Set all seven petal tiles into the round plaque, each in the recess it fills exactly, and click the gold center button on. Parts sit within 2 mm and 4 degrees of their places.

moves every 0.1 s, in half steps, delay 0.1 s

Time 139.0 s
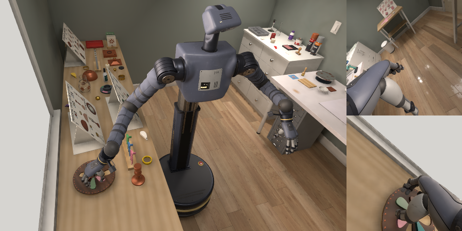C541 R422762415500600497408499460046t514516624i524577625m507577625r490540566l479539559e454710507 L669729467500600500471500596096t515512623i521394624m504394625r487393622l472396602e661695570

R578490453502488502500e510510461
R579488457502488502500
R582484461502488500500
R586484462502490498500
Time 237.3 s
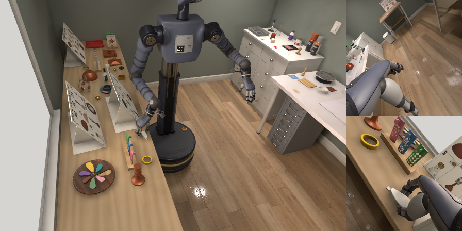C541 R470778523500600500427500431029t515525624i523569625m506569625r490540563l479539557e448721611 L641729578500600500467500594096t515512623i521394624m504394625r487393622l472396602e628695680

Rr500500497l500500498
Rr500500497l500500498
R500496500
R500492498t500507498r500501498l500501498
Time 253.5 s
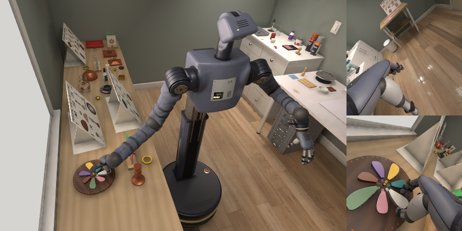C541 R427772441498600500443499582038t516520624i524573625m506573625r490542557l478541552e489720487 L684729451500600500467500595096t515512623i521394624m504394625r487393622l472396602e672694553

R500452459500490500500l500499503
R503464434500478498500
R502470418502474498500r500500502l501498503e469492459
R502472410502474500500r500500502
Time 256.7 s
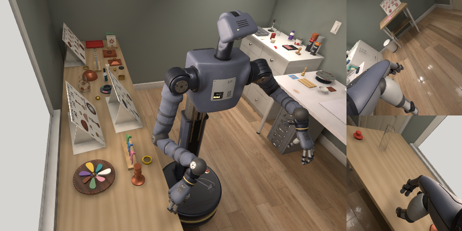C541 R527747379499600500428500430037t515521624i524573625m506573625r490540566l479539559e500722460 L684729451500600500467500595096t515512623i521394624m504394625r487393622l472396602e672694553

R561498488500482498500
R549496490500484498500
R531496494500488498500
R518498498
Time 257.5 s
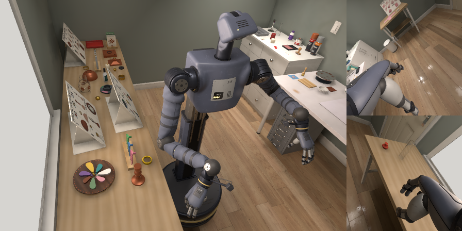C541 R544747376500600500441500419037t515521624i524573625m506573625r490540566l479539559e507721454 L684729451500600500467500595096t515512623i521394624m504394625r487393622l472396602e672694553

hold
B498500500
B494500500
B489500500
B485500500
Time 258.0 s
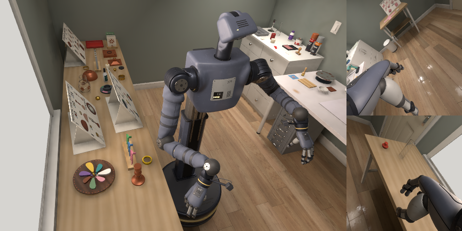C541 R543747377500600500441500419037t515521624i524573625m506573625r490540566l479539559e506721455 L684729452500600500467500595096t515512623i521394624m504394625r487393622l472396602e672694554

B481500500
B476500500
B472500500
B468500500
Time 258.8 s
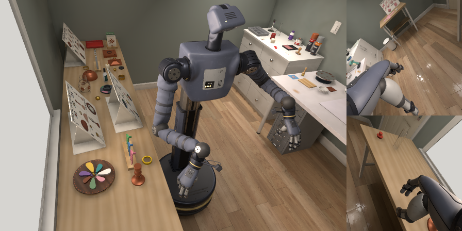C541 R535747401500600500441500419037t515521624i524573625m506573625r490540566l479539559e498721478 L676729477500600500467500595096t515512623i521394624m504394625r487393622l472396602e664694577

B450500499
B446500499
B443500500
B441500500
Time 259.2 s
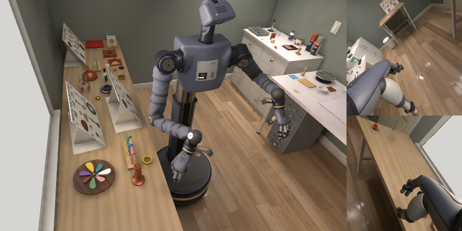C541 R527747423500600500441500419037t515521624i524573625m506573625r490540566l479539559e491721498 L668729498500600500468500595096t515512623i521394624m504394625r487393622l472396602e657694597

B439500500
B436500500
B434500500
B432500500
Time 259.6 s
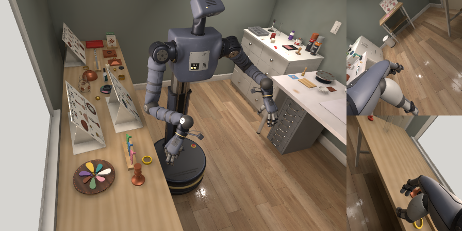C541 R518747449500600500441500419037t515521624i524573625m506573625r490540566l479539559e482721524 L659729524500600500467500595096t515512623i521394624m504394625r487393622l472396602e648694623

B430500500
B428500500
B427500499
B427500499
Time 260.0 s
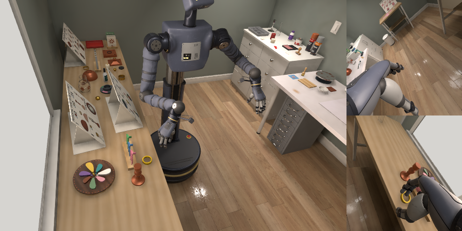C541 R508747479500600500441500419037t515521624i524573625m506573625r490540566l479539559e472721553 L649729554500600500468500595096t515512623i521394624m504394625r487393622l472396602e638694652

B427500500
B426500500
B425500500
B425500500
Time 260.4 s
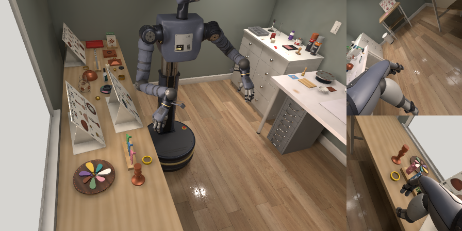C541 R499747506500600500441500419037t515521624i524573625m506573625r490540566l479539559e462722584 L640729581500600500468500595096t515512623i521394624m504394625r487393622l472396602e628694683

B426500500
B427500500
B428500500
B429500500
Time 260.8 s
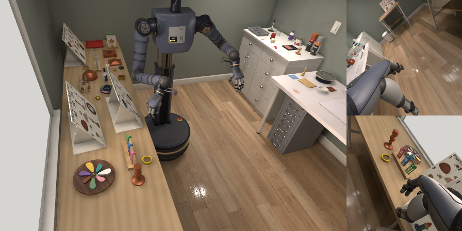C541 R488746537500600500441500419037t515521624i524573625m506573625r490540566l479539559e451721615 L629729612500600500468500595096t515512623i521394624m504394625r487393622l472396602e617694714

B431500499
B432500499
B434500500
B436500500
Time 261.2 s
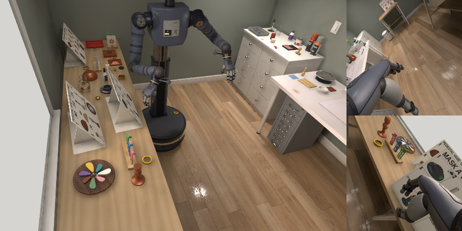C541 R477746570500600500441500419037t515521624i524573625m506573625r490540566l479539559e441722644 L618729645500600500468500595096t515512623i521394624m504394625r487393622l472396602e607694743

B439500500
B441500500
B444500500
B447500500
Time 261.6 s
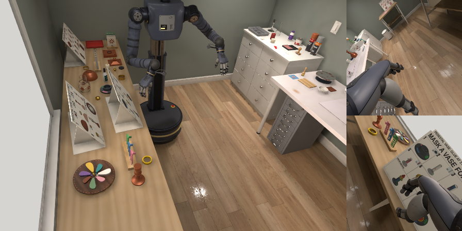C541 R468746595500600500441500419037t515521624i524573625m506573625r490540566l479539559e432722670 L609729670500600500468500595096t515512623i521394624m504394625r487393622l472396602e598694769

B450500500
B454500500
B458500500
B461500500
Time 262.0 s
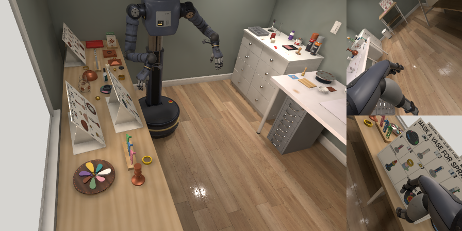C541 R461746615500600500441500419037t515521624i524573625m506573625r490540566l479539559e425722691 L602729690500600500468500595096t515512623i521394624m504394625r487393622l472396602e591695790

B464500499
B469500499
B473500500
B477500500
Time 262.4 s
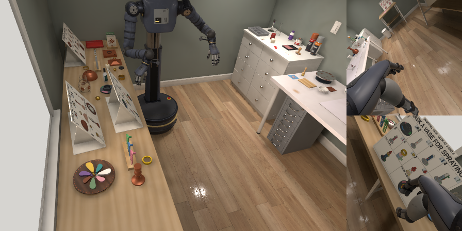C541 R456746630500600500441500419037t515521624i524573625m506573625r490540566l479539559e420722707 L597729705500600500468500595096t515512623i521394624m504394625r487393622l472396602e586695805

B481500500
B486500500
B490500500
B494500500
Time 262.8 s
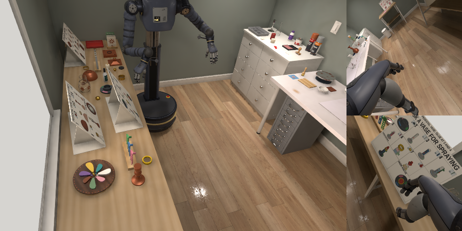C541 R454746637500600500441500419037t515521624i524573625m506573625r490540566l479539559e417722715 L595729712500600500468500595096t515512623i521394624m504394625r487393622l472396602e583695813

hold
hold
R495500503t500497500i500503500m500503500
R488500511t500492500i500508500m500507500
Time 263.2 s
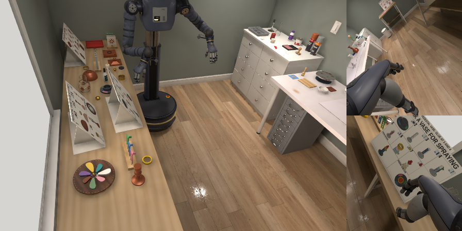C541 R453747638500600500441500419037t515521624i524573625m506573625r490540566l479539559e417722716 L594729712500600500468500595096t515512623i521394624m504394625r487393622l472396602e583695815

R476500521
R463498528
R448496535
R438498545
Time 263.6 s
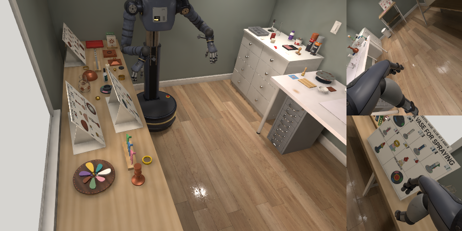C541 R447746643500600500441500419052t515513624i524580625m506580625r490540566l479539559e412722720 L594729712500600500468500595096t515512623i521394624m504394625r487393622l472396602e583694814

R433500553
R432498557e435488560
R431498551
R430498539
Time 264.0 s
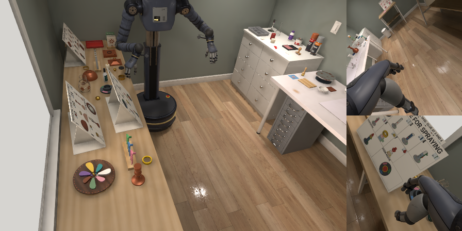C541 R432746654500600500441500419052t515513624i524580625m506580625r490540566l479539559e399721733 L594729712500600500468500595096t515512623i521394624m504394625r487393622l472396602e583695814

R431496524502494500500
R431496512502486500500e430462535
R433498503500478500500
R436500497500472500500
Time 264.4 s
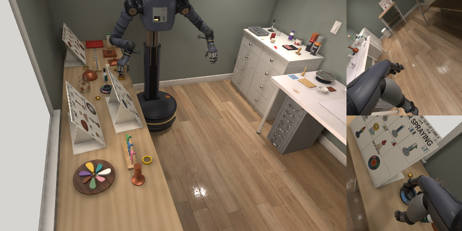C541 R417745659500600500447500415052t515513624i524580625m506580625r490540566l479539559e385714743 L595729712500600500468500595096t515512623i521394624m504394625r487393622l472396602e583695814

R438502486500468500500
R438502478500468500500
R436502476500470500500e435436503
R436502476500470500500
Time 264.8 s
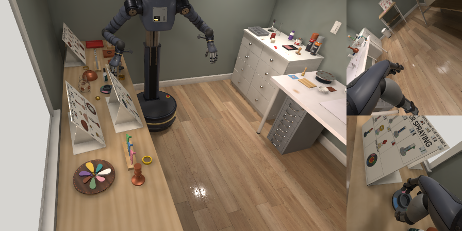C541 R403745655500600501469501405052t515513624i524580625m506580625r490540566l479539559e369702747 L594729712500600500468500595096t515512623i521394624m504394625r487393622l472396602e583695814

R436504476498470500500
R438506476498470500500
R444508475500470500500
R449510472500470500500
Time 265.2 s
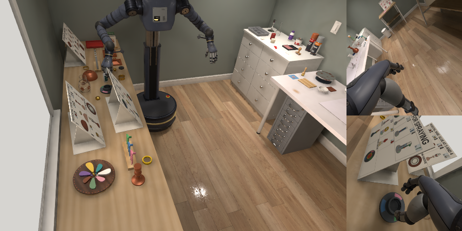C541 R389747650500600500492500400052t515513624i524580625m506580625r490540566l479539559e357688747 L594729713500600500468500595096t515512623i521394624m504394625r487393622l472396602e583694814

R452514463500478500500
R453520452500488498500
R462528443498494498500e492482440
R468536435498498500500
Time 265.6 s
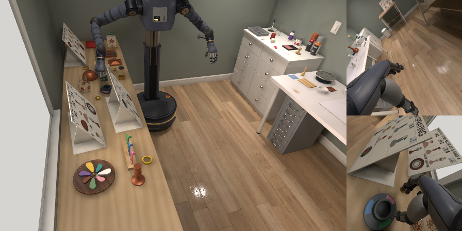C541 R379751641501600501506500400052t515513624i524580625m506580625r490540566l479539559e351678738 L594729712500600500468500595096t515512623i521394624m504394625r487393622l472396602e583694815

R472538434
R475536438
R480534443
R482530451500498500500
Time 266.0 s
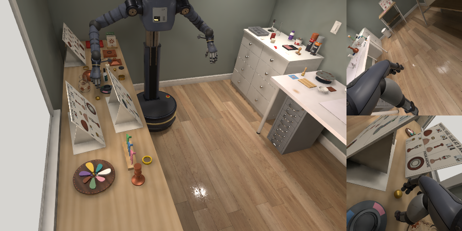C541 R373759627500600500507500400052t515513624i524580625m506580625r490540566l479539559e353679724 L594729712500600500468500595096t515512623i521394624m504394625r487393622l472396602e583695814

R486526462
R490520471
R494514481
R498508488
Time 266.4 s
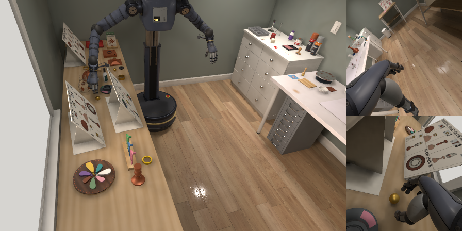C541 R370764619500600501508501400052t515513624i524580625m506580625r490540566l479539559e358684716 L594729712500600500468500595096t515512623i521394624m504394625r487393622l472396602e583695814

R499504494
hold
hold
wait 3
R498500502
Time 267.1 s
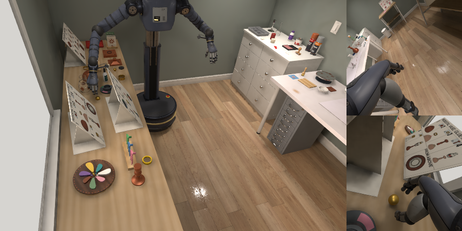C541 R370765618500600500508500400052t515513624i524580625m506580625r490540566l479539559e359685714 L594729712500600500468500595096t515512623i521394624m504394625r487393622l472396602e583695814

hold
hold
hold
R501502496
R503508493
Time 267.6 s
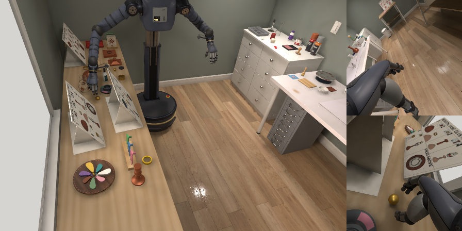C541 R370765618500600500508500400052t515513624i524580625m506580625r490540566l479539559e359685714 L594729712500600500468500595096t515512623i521394624m504394625r487393622l472396602e583695814

R502516491498502500500
R504522489
R505524487
R506524489500502502500
